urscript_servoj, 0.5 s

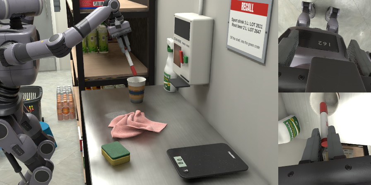R joints 104 37 -66 57 -107 108 101, 585 -359 250, 29 -3 -96, -95 -10 -28, 16. L joints 163 -6 -115 57 -14 110 -120, 279 -22 415, 0 0 -100, 0 -100 0, 94. Torso joints 347. Camera 347 -1802 562, 19 92 -34, 98 -21 -1
servoj([1.8123, 0.6473, -1.1495, 0.9928, -1.8589, 1.8828, 1.7549]) # right
rq_move(212) # right
servoj([2.8485, -0.1017, -2.0001, 0.9955, -0.2394, 1.9211, -2.0926]) # left
rq_move(0) # left
set_torso([0.347])

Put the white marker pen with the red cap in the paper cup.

servoj([1.7759, 0.6484, -1.1551, 0.9546, -1.8483, 1.8577, 1.6859]) # right
rq_move(231) # right
servoj([2.8465, -0.1027, -2.0003, 0.9928, -0.2395, 1.9219, -2.0934]) # left
